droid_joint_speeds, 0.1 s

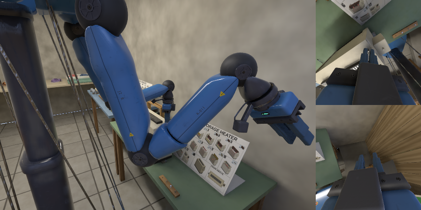R joints 40 8 135 0 -97 -38, 440 -518 507, 55 -46 -70, -18 -88 44, 27. L joints -10 14 92 0 -107 -35, 513 141 275, 0 0 -100, -71 -70 1, 8. Torso joints 843. Base. Camera -31 -646 708, 49 81 -32, 86 -51 0

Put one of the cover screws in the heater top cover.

[-0.03, 0.01, -0.03, -0.02, 0.01, 0.01, 0.72, 0.01, 0.02, -0.10, 0.00, 0.07, -0.01, 1.00, -0.001, 0.000, 0.000, 0.00]
